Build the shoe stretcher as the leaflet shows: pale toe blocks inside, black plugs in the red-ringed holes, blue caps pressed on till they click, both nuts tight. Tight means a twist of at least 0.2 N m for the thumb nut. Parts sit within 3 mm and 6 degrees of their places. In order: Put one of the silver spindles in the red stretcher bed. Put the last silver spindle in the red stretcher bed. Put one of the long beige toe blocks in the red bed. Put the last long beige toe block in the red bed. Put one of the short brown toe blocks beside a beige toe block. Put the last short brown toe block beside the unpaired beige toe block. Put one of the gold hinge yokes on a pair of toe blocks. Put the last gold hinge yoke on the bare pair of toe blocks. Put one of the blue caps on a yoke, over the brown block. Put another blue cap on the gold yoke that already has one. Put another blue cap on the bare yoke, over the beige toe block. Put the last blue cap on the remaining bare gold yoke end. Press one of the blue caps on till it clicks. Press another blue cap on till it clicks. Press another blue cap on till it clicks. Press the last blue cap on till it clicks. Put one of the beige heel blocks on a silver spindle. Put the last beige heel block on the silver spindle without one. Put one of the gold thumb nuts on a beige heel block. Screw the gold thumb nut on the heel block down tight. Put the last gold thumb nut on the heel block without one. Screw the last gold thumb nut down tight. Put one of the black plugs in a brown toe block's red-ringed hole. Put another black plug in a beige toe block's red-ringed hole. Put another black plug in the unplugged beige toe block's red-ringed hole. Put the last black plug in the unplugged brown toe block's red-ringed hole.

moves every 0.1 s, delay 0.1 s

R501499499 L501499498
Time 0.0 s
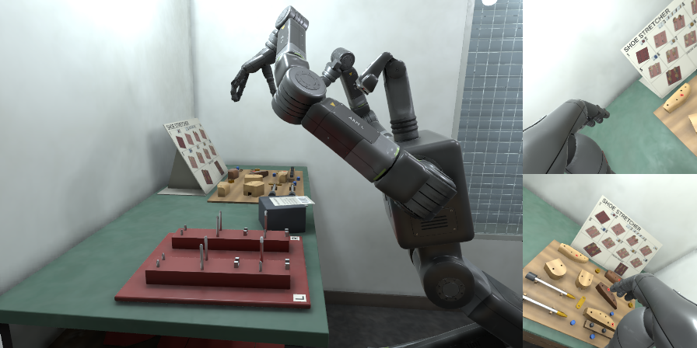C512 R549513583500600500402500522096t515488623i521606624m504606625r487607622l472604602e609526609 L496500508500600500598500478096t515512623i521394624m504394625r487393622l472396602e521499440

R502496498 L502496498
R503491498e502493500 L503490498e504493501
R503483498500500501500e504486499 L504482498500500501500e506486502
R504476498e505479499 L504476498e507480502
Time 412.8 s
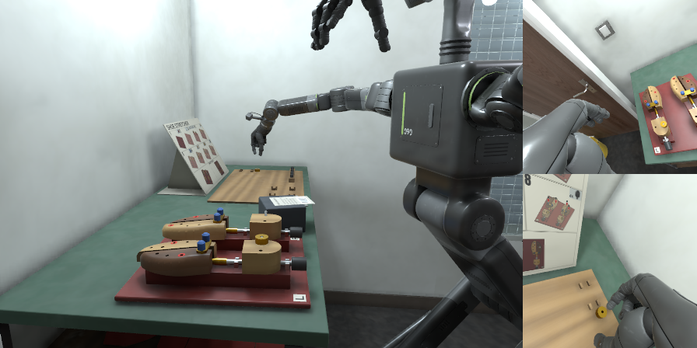C512 R495562647500600498455502589023t515520624i515573626m506543575r490540566l478539560e580501596 L537479393500600500596500526096t515512623i521394624m504394625r487393622l472396602e595466337

R498522535501513500500
R498525521501508500500
R499523510502504500500
hold
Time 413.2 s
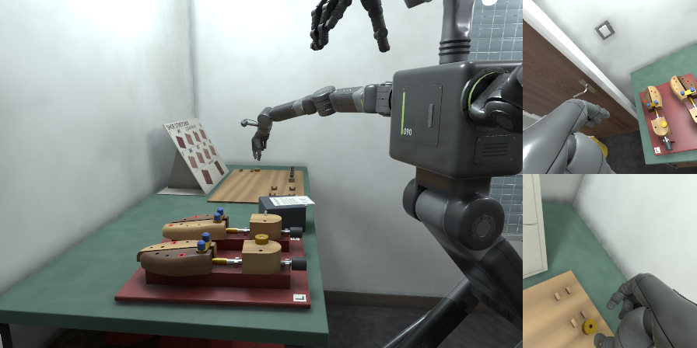C512 R494571659500600498469502595023t515520624i515573626m506543575r490540566l478539560e563503590 L537479393500600500597500526096t515512623i521394624m504394625r487393622l472396602e595466337

R500503499
hold
hold
R500499499
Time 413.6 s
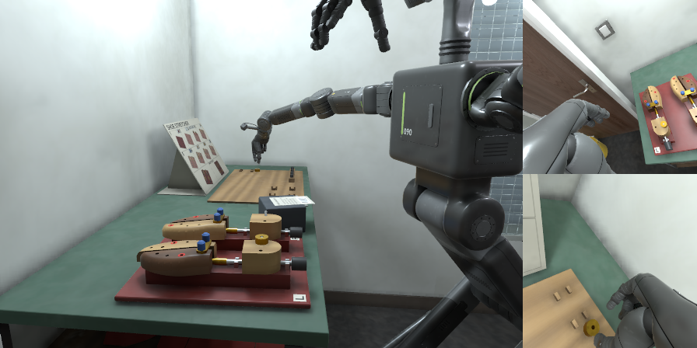C512 R494574660500600500470500595023t515520624i515573626m506543575r490540566l478539560e561505588 L537479393500600500597500526096t515512623i521394624m504394625r487393622l472396602e595466337

hold
R500502498
R502509497
R502516497
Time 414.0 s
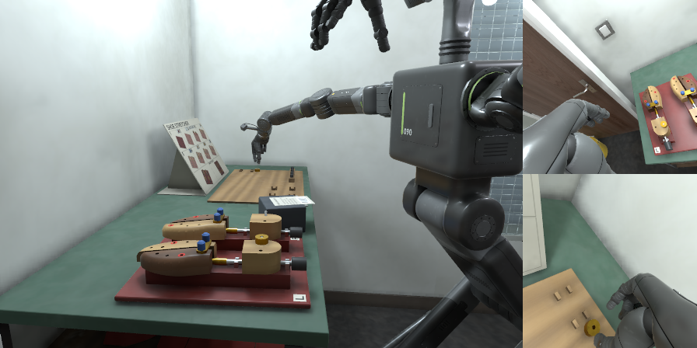C512 R494575660500600500470500595023t515520624i515573626m506543575r490540566l478539560e561505588 L537479393500600500596500526096t515512623i521394624m504394625r487393622l472396602e595466337

R502520498
R500518498
R500515498
R500509499
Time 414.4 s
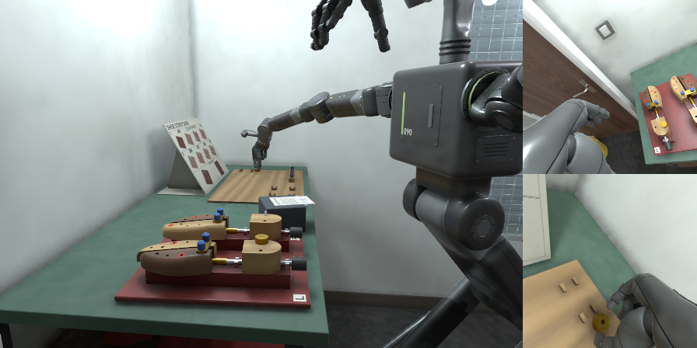C512 R494582659500600500470500595023t515520624i515573626m506543575r490540566l478539560e559509587 L537479393500600500596500526096t515512623i521394624m504394625r487393622l472396602e595466337

hold
R501500499
hold
hold
Rt500505500i499495500
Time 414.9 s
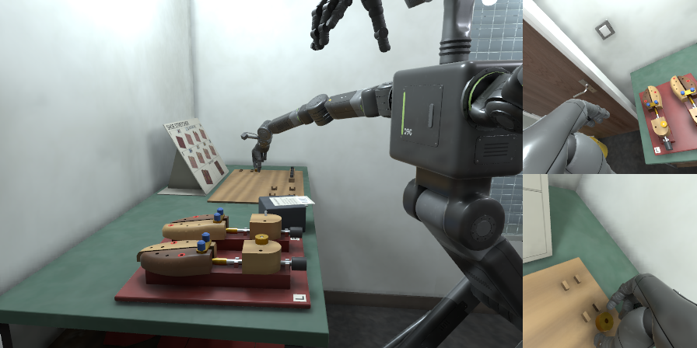C512 R494584659500600500470500595023t515520624i515573626m506543575r490540566l478539560e558511586 L537479393500600500596500526096t515512623i521394624m504394625r487393622l472396602e595466337

hold
Rt500505500i500494500
Rt500504500i500493500
Rt500504500i501493500
